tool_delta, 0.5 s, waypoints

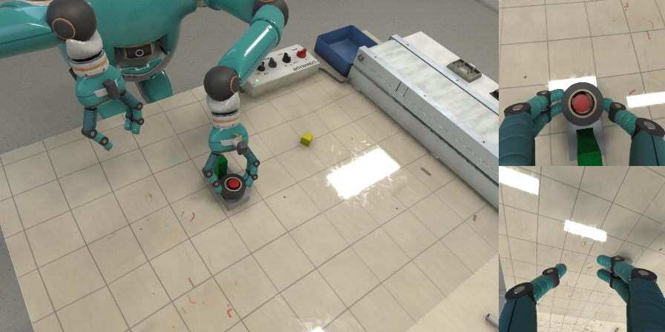R -205 582 517, 17 98 -13, 60 0 80, 44, tips 0 -31 146, 12 30 146, -12 30 147. L 33 716 508, 17 90 -41, -92 -1 -40, 54, tips 0 37 145, 12 -33 147, -12 -34 147. Camera 774, 8 79 61, 100 -10 0

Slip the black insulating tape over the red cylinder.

R500500500500501500501t500500500i500500500m500500499 L496500509501501500485t500488498i500509499m500509499
